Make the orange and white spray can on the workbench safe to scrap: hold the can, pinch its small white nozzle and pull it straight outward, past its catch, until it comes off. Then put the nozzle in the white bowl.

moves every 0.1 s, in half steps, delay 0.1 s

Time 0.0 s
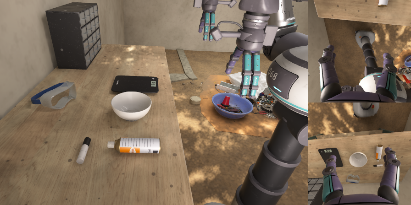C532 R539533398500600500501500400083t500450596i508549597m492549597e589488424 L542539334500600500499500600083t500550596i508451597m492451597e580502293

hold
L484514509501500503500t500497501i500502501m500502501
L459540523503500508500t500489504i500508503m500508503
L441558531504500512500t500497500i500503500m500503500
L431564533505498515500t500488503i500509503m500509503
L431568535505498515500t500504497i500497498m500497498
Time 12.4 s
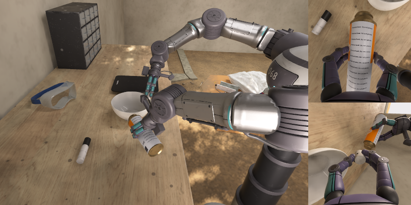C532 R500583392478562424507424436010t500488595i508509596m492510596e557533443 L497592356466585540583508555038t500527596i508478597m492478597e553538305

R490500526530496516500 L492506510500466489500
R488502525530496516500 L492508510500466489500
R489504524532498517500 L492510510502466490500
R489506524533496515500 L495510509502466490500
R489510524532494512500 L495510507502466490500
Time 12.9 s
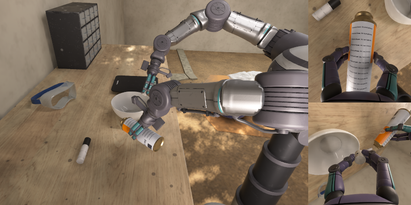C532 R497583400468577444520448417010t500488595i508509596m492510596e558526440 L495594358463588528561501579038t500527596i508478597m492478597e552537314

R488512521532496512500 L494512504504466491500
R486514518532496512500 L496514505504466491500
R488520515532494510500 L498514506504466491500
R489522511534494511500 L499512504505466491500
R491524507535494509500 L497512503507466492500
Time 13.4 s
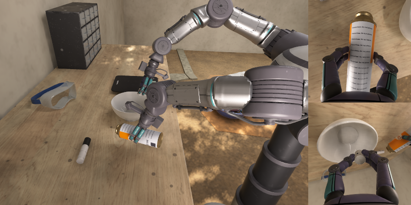C532 R493588406461586468529478407010t500488595i508509596m492510596e556522433 L493598360464591519532494594038t500527596i508478597m492478597e551539321

R493524502531494508500 L497514501507468492500
R496516500518496505500 L499516502505468493500
L500516500505472493500
R502500501502500501500 L501510503503484497500
hold
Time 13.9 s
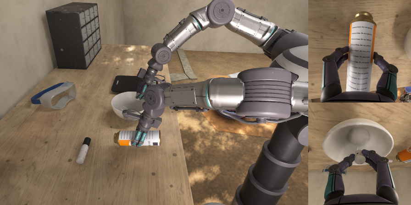C532 R492593407457589485533500406010t500488595i508509596m492510596e554522424 L493602360466593513502487599038t500527596i508478597m492478597e550542325

hold
L500498500500500500500
Rt500512495m500490496
R498504499 L500502500
R494526498 L501512498
R489548496 L503520499
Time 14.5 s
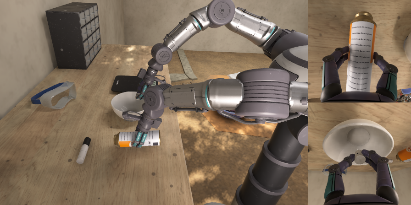C532 R491593407457589485533500406010t500488595i508509596m492510596e554522424 L493603360465593513499486599038t500527596i508478597m492478597e550542326

R486554497 L502522501
R489550496 L500520500
R493540495 L500514500
R494530498t500509496i500492497m500493497 L500512500t500483497i500513497m500514496
R496518499t500503499i500497499m500497499 Lt500494499i500504499m500505499
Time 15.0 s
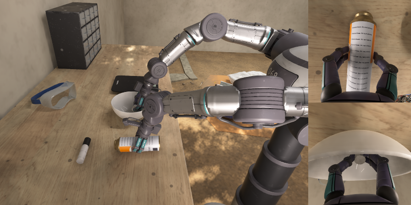C532 R488606406457589485533500406010t500488595i508509596m492510596e551535422 L493608360465593513499486599038t500527596i508478597m492478597e551546327

Rt500499500i500501500m500501500 L500502500t500501500i500499500m500499500
R500500500
Ri500501500m500501500 Li500499500m500499500
Rt500499500i500501500m500501500 Lt500501500i500499500
Rt500497500i500503500m500503500 Lt500502500i500497500m500497500
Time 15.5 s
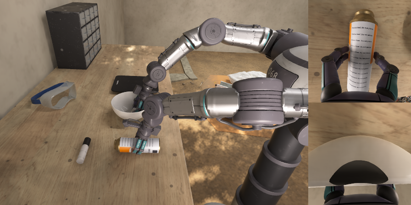C532 R488608406457589485533500406014t500486596i508510596m492512596e550537421 L493609360465593513499486599042t500529596i508476596m492476597e551547327

Rt500493500i500510500m500508500 Lt500506500i500492500m500492500
R502494501i500509500m500507500 L503496499t500502500i500496500m500496500
R506480502t500497500i500506500 L505480498t500504500i500494500m500494500
R509464504m500502500 L508462495t500501500i500498500m500498500
R515448506t500497500i500504500m500504500 L512446492t500505500i500495500m500494500e502446479
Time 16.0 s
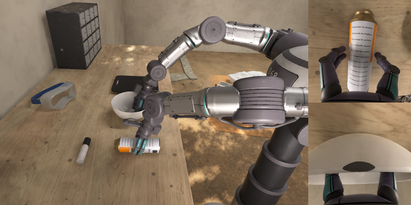C532 R488607406457589485533500406028t500480596i508519597m492519597e550535422 L493607360465593513499486599052t500533596i508470597m492470597e551545326

R521434506i500503500m500503500 L516434491t500502500i500498500m500498500
R525424508t500494500i500506500m500506500 L521424491t500504500i500495500m500495500
R528422511t500498500i500502500m500502500 L524420488t500501500i500498500m500499500
R530424512t500496500i500505500m500504500 L526422489t500504500i500495500m500496500
R529436509t500494500i500507500m500507500 L523434492t500507500i500493500m500493500
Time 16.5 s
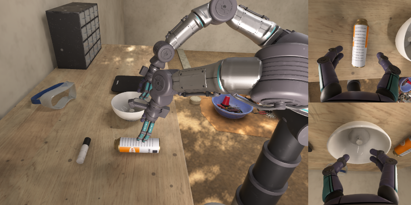C532 R494589408457589485533500406037t500475596i508524597m492524597e556518425 L498589357465593513499486599062t500538596i508465597m492465597e553529319

R518464505t500490500i500510500m500510500 L512462496t500510500i500490500m500490500
Rt500489500i500511500m500511500 Lt500509500i500489500m500489500
Rt500488500i500512500m500512500 Lt500506500
Rt500488500i500512500m500512500 L500500500m500496500
Rt500488500i500512500m500512500
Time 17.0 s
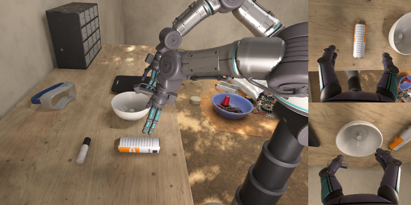C532 R498580409457589485533500406062t500463596i508536597m492536597e561510427 L501580356465593513499486599083t500549596i508452597m492452597e555522315

Rt500491500i500509500m500509500
hold
hold
hold
hold
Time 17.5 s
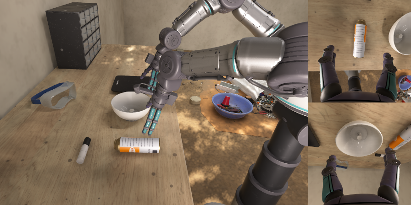C532 R498580409457589485533500406083t500450596i508549597m492549597e561511427 L501580356465593513499486599083t500550596i508451597m492451597e555522315

hold
hold
hold
hold
hold
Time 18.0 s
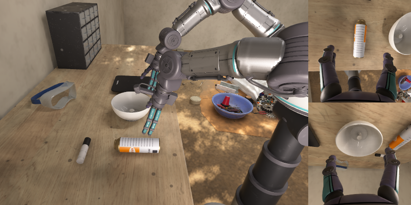C532 R498580409457589485533500406083t500450596i508549597m492549597e561511427 L501580356465593513499486599083t500550596i508451597m492451597e555522316

done
